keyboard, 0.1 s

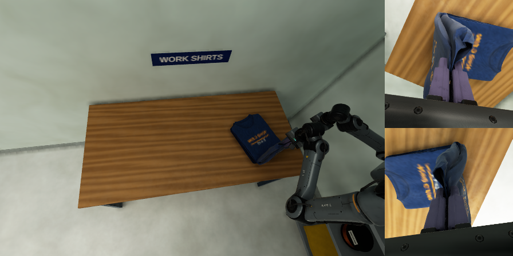R 758 901 467, -4 100 7, 52 9 -85, 7. L 597 906 371, -4 100 7, -53 -8 85, 8. Base. Camera 1271, 7 89 44, 100 -8 0

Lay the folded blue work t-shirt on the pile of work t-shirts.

R> a3 f3 w4 L> a3 f4 w4
